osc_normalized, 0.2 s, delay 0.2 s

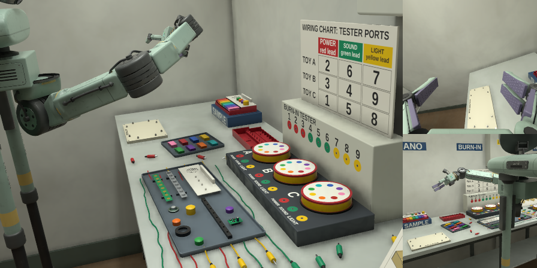R 646 313 351, -22 93 -30, 89 7 -45, 120. Base. Camera 420 -1267 522, 20 93 -31, 97 -24 -9

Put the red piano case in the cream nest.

[0.088, -0.160, -0.230, -0.388, 0.065, -0.105, -1.00, 0.000, 0.000, 0.000]
